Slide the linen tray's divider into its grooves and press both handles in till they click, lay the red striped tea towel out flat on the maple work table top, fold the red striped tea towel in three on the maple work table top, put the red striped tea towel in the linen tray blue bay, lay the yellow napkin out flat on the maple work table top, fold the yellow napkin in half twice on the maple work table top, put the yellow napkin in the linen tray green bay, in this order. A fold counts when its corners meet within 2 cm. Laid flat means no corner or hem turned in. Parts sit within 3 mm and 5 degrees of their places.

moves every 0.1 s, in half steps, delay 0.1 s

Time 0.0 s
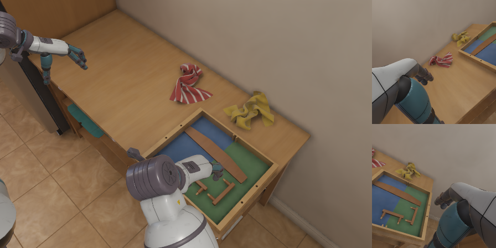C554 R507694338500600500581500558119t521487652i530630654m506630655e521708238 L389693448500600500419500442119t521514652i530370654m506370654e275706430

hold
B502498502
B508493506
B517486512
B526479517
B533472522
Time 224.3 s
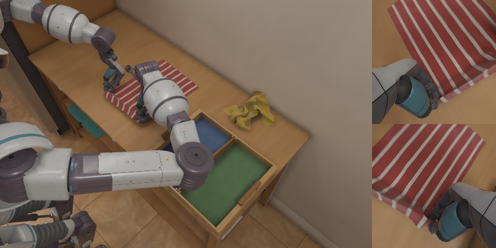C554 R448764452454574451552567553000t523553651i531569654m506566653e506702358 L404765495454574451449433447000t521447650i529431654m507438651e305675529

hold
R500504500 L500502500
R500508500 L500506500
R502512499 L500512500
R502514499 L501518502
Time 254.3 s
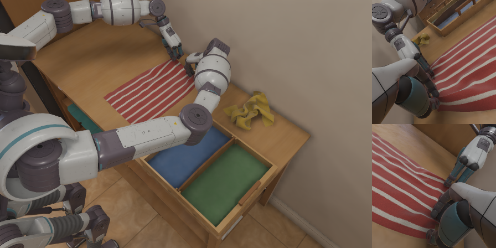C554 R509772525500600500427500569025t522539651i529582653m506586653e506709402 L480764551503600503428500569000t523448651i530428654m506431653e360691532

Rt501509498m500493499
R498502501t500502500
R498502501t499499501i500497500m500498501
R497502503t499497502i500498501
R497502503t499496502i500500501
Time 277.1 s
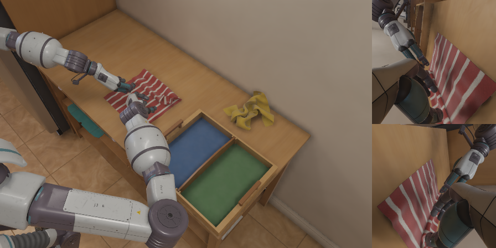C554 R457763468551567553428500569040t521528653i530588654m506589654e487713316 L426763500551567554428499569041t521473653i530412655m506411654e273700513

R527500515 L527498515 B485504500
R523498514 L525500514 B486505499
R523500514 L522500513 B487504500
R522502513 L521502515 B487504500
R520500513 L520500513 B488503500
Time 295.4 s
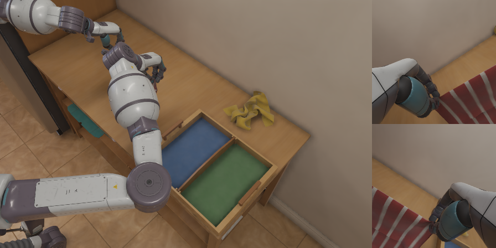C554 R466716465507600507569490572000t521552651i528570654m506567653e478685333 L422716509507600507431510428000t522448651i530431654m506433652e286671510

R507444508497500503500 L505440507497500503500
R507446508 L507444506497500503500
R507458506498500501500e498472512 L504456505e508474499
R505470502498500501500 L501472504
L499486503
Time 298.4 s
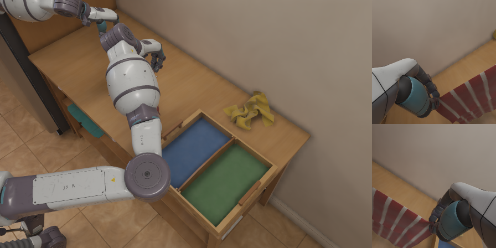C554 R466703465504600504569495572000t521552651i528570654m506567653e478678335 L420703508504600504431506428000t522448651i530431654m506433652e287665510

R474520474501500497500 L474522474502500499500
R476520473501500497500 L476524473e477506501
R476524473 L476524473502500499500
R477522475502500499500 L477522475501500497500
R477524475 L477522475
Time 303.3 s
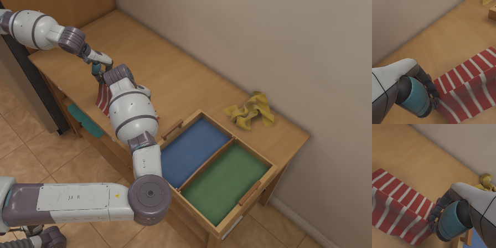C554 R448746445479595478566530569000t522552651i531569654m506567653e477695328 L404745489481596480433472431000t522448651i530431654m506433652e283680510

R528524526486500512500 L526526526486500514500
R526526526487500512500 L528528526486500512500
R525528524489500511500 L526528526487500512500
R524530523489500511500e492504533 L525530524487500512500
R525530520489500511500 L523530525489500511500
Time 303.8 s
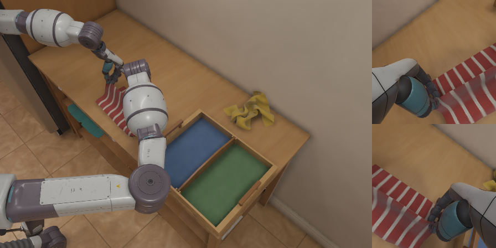C554 R455753452468588467561547564000t522552651i531569654m506567653e475698339 L411753496469589467438455436000t522448651i530430654m506433652e296683510

R525530520488500509500 L525532524489500511500
R523534521488500509500 L524536523489500511500
R522532522490500508500 L524534523489500511500
R522530522491500510500 L522532523489500511500
R521530520491500510500 L521530520491500510500
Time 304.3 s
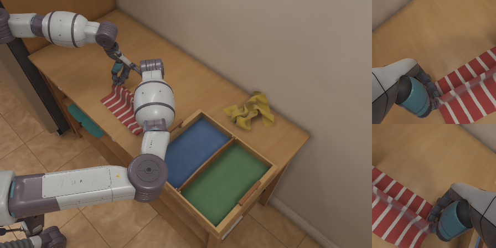C554 R460760456461582459557557560000t522552651i531569654m506567653e473700346 L416760501461582459443443441000t522447651i530430654m506433652e306686508

R519528520490500508500 L517528517491500510500
R514522514491500506500 L514522514492500507500
R508514510495500504500 L511514511495500504500
L505508507
R501502502
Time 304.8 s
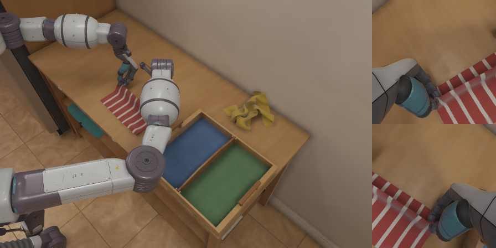C554 R463766460455576454553565555000t522552651i531569654m506567653e470702355 L419766504456577454447436445000t522447651i530430654m506433652e316691505

L499500498m500503499
L499500498500500500500
R500500500 L500500500
hold
hold
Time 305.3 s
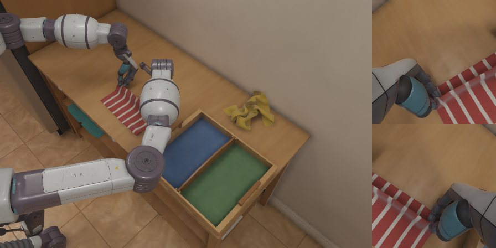C554 R463766460456577454553564556000t522552651i531569654m506567653e470702355 L419766504456577454447436445000t522447651i530430654m506433653e316691505

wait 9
R500502500 L501502502
R503504501 L503504503
R503506503 L503506503
R503508503i498483493 L503506503
R503508503t502515494i498489495m500497498 L504506505t501490496i499509496m500500499
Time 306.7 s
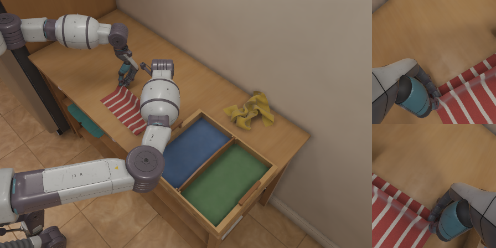C554 R464766460456577454553564556000t522552651i531569654m506567653e470703355 L420766504456577454447436445000t522447651i530430654m506433653e316691505

Rt500499499i498500499m500505500 Lt500504500i500499499m500493501
R502502499t500487501i499508500m500510501 L501502502t500514502i500493500m500489502
Rt500484502i499509501m500511501 Lt500516502i500492500m500489502
Rt500485502i500509501 L500502500t500513502i500492501m500494501
R501500502t500494501i500504500m500503500 L503502501t500505501i500497501
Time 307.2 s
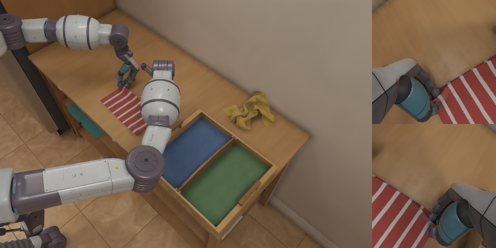C554 R464767460456577454553564556016t521540653i530577654m506577654e470703355 L420767505456577454447436445017t521460653i530423654m506422654e317691505

R504500505 L507500506e508492499
R508498510t500501500i500499500m500499500 L511498511t500499500
R512496514 L516498513
R516496519 L519498516
R517494521501500497500e497488519 L520492518503500497500
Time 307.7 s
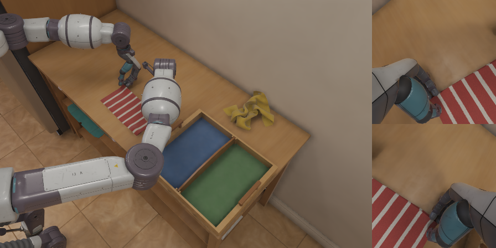C554 R466767462455577454553564556021t521537653i530578654m506578654e469703357 L423767507456577454447436445020t521462653i530422655m506421654e319691504

R516488519504500494500 L516486517507500495500
R514478514509500490500 L512478514511500489500
R510472509516500487500 L508470510516500485500
R505468502519500484500 L502468506519500482500
R499468498520500481500 L495470498520500481500e450476516
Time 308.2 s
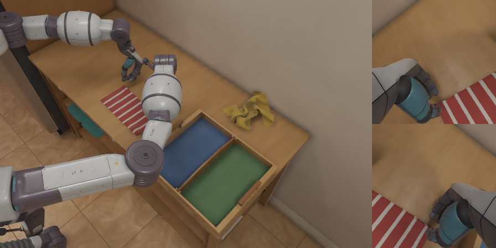C554 R470763466461583460557556560020t521537653i530578654m506578654e470700358 L427762511462583460442445440020t521462653i530422655m506421654e319689504

R493470492523500478500 L489470494522500478500
R485472489525500477500 L486470486523500478500
R480474482525500477500 L482474481525500477500
R480472482525500477500 L481472480525500477500
R480474482523500478500e514492445 L480474482523500476500
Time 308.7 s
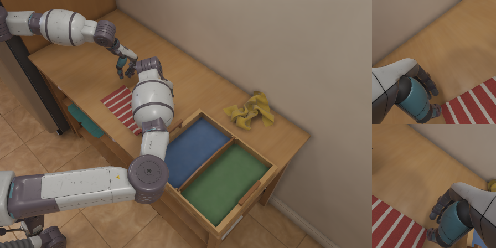C554 R467755464481596480566527570020t521537653i530578654m506578654e475698341 L424755509481596481433473431020t521462653i530422655m506421654e301684509

R481478484522500478500 L481478484522500478500e445492507
R484482487517500484500 L484484487517500483500
R490488491513500490500 L492486490511500489500
L498496494504500494500
hold
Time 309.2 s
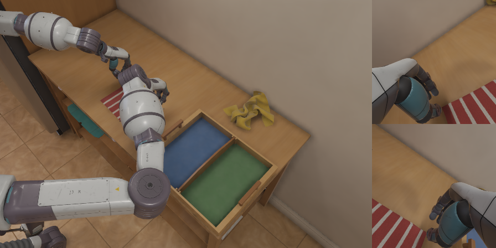C554 R464751462494600494569509572020t521537653i530578654m506578654e476697333 L421751506494600494431491428020t521462653i530422655m506421654e292683510

hold
R498500501 L499500503
hold
hold
R497502499499494498500t500498500i500503500m500503500 L499500496t500502500i500498500m500498500
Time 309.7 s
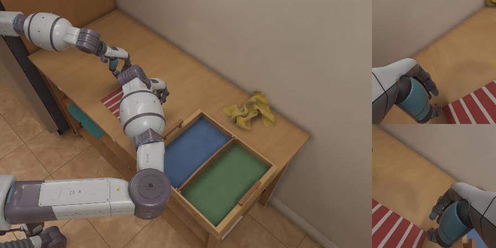C554 R464751462493600494569509572020t521537653i530578654m506578654e476697333 L421751507494600494431491428020t521462653i530422655m506421654e292683510

R495504498501488497500t500494500i500506500m500506500 L498504494502500499500t500505500i500495500m500495500
R490506496502480499500t500493500i500507500m500507500 L494508491t500507500i500493500m500493500
R486508491504472500500 L492510490504500499500
R481508490504466499500 L493510488
R481510490504464499500 L491510484503500497500
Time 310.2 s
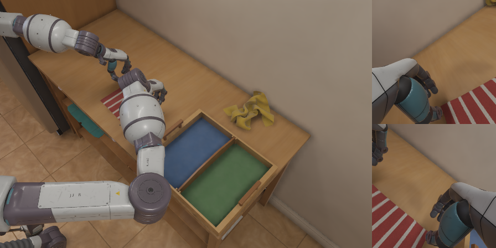C554 R462753461496600494556507582034t521531653i530585654m506585654e477698330 L420752505495600495431493428033t521469653i530415655m506415654e291683510

R482510492504464499500e504498473 L491510484
R483512490504464500500 L490512487503500497500e490502502
R481510490504464500500 L490510487
R481510490504462500500 L490508487503500497500
R484508491504462500500 L490510485503500497500
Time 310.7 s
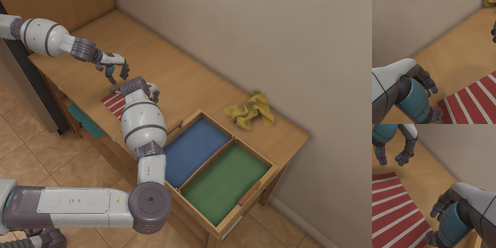C554 R457755459499600497528504596035t521530653i530585654m506585654e477699323 L418755501498600498431497428034t521469653i530415655m506414654e289685510

R482510492504464500500e499496481 L490512487
R482510492504464500500 L490512487502500499500
R482512492503464501500 L493510488504500499500
R483518490501464502500 L490516487502500499500
R486514493500464500500 L492514490
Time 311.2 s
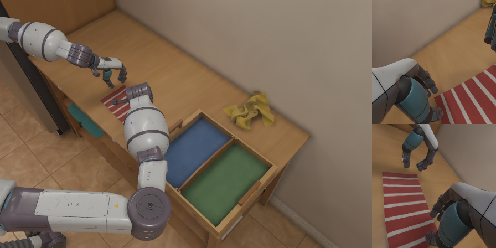C554 R452758457500600500493500600035t521530653i530585654m506586654e477699319 L415758498500600500431500428034t521469653i530415655m506414654e286686510

R486514493500462500500 L492514490
R487514494501462502500 L494516491
R487516494501464502500 L494516491
R487516494500464500500e500504511 L496516491
R487518494498464501500 L494516491
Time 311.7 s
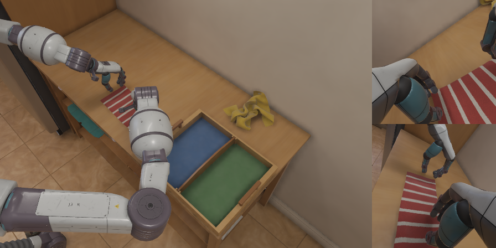C554 R449762455500600500464500593035t521530653i530585654m506586654e477700320 L414761496500600500431500428034t521469653i530415655m506414654e285688510

R487516494498462501500 L493516492
R488514496501464502500 L493516492
R487516494500464500500 L493516492
R491516493498468501500 L494514491
R491516495498472501500 L495512493
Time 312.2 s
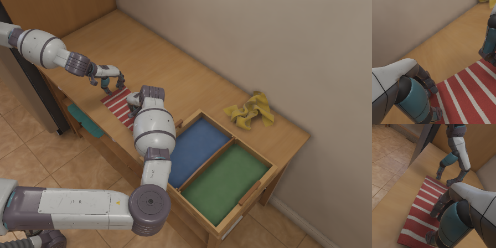C554 R446766454500600500437500577035t521530653i530585654m506586654e476703324 L412765494500600500431500428034t521469653i530415655m506414654e285691510

R494516496498480501500 L496514495
R494516496500488500500e499502507 L497516497
R497516497 L499516498
R497514499 L499516498
R497516499 L500516500
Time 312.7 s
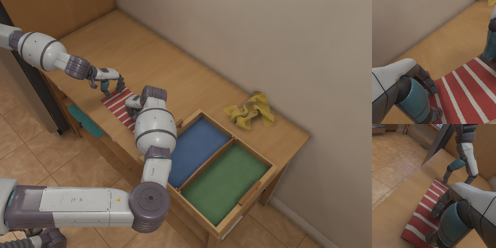C554 R445769453500600500428500569035t521530653i530585654m506586654e475705326 L412769493500600500431500428034t521469653i530415655m506414654e284693509

R500514500 L500514500e502500499
R497510499 L499508498
R496504495 L498504494
R490502491 L491504488
R488502487 L486502486
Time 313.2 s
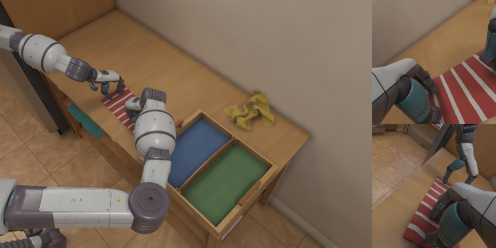C554 R444772452500600500428500569035t521530653i530585654m506586654e475706326 L411772492500600500431500428034t521469653i530415655m506414654e285693509

R485502484 L483500485
R484502483 L483502485
R486502486 L486502486
R492502490t501500501 L492502490
Rt502500501 L496500495
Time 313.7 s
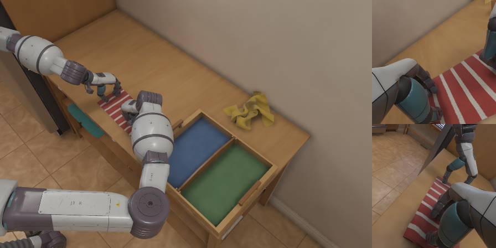C554 R441772449500600500428500569035t521530653i530585654m506586654e475706323 L407772489500600500431500428034t521469653i530415655m506414654e282694509

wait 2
R500502500t502499500
hold
R497502499 L499502496
R495502493 L495502493m500501500
R488502487 L488502486
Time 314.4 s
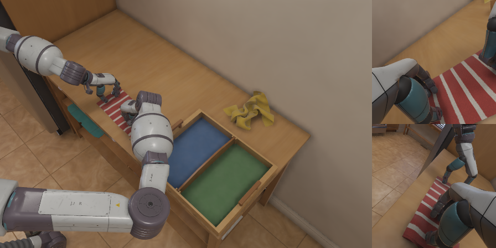C554 R440772448500600500428500569035t522530653i530585654m506586654e475706322 L407772487500600500431500428034t521469653i530414655m506414654e281694509

R484502481 L479500480e487496501
R478502477 L475500476
R476502473 L472500473t500501500
R472500473e503494480 L471502471
R472500473 L473500470
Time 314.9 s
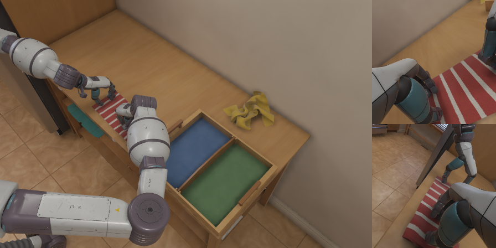C554 R435772443500600500428500569035t522530653i530585654m506586654e475706318 L401772482500600500431500428034t521469653i530414655m506415654e279694509

R472500473 L473500470m500499500e489498500
R474502472 L473498470
R475502471 L473498470
R474502472t500500499 L473500470
R474500472 L474500474
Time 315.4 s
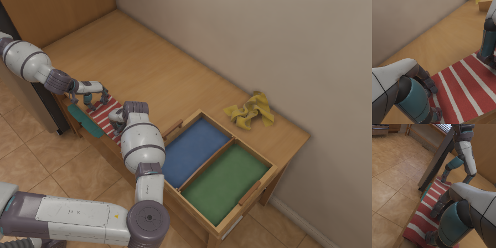C554 R428772436500600500428500569035t522530653i530585654m506586654e476706312 L394771474500600500431500428035t521470653i530414655m506414654e274695508

R478500477 L475502476
R484498483t500499500 L480500482
R491496488t500499501 L487498488
R498490494 L494490496e499488503
R501482497e504486499 L499482498
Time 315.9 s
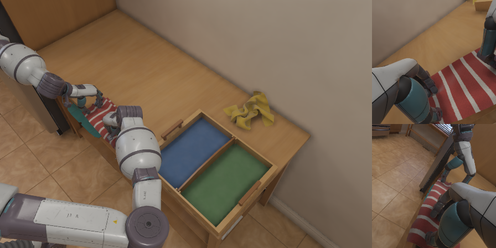C554 R424771431500600500428500569036t522529653i530585654m506586654e475705308 L389771470500600500431500428035t521470653i530414655m506414654e272696508

R504474499t500501500 L500474500
R504470499 L498470501
R501476497 L496474501
R502480499 L499480503
R503488501 L501488502
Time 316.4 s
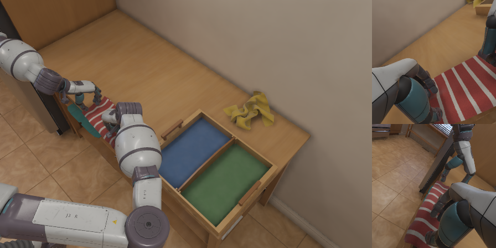C554 R425765431500600500428500569035t522530653i530585654m506586654e476702308 L389765470500600500431500428035t521470653i530414655m506414654e271693509

hold
hold
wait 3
R501500502 L501500502 B499500500
R504500505 L503500507 B497499500
R506500510 L506500510 B494498500
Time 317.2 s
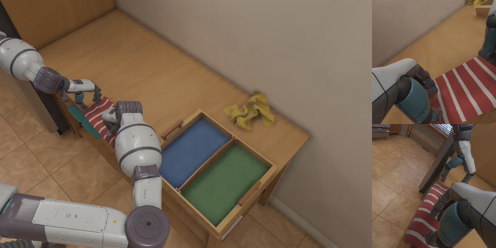C554 R425764431500600500428500569035t522530653i530585654m506586654e476702308 L389764470500600500431500428035t521470653i530414655m506414654e271692509

R508498514 L508498514 B492497501
R509498516 L511498517 B490497501
R513498521 L513498521 B488497501
R514502525 L516500524e503492501 B487496501
R515500526 L515500526 B486495501
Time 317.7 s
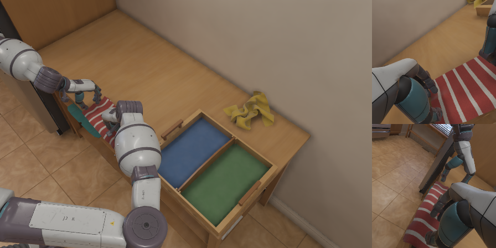C554 R425764431500600500428500569035t522530653i530585654m506586654e474703307 L389764470499600500431500428035t521470653i530414655m506414654e269692505

R517500526 L517500527 B485495501
R517502526 L517502527 B484495501
R517500527500502500500 L518498529 B484495501
R516498530 L516498530 B484495501
R516500528 L516500528 B484496501
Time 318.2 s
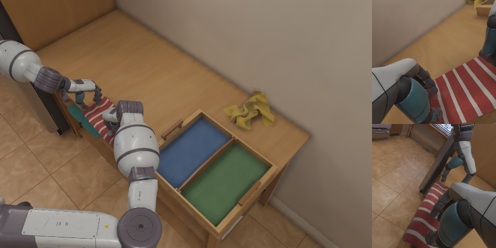C554 R425764431500600500427500569035t522530653i530585654m506586654e471703307 L390764470499600500431500428035t521470653i530414655m506414654e266691498

R515500526e503496523 L515500526e505492502 B485496501
R513500523 L513500523500502500500 B487496501
R513498521 L513500521 B489496501
R511500517 L514500518 B491497501
R510502513 L510500513 B492498500
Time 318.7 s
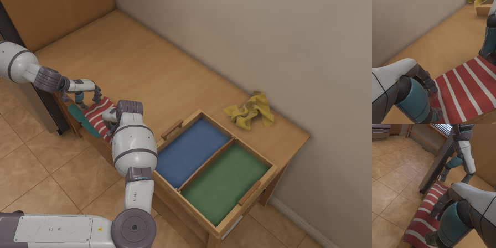C554 R425764431500600500428500569035t522530653i530585654m506586654e468703306 L389764470499600500431499428035t521470653i530414655m506414654e264690491

R506502510 L506500510 B494498500
L502500506
hold
hold
hold
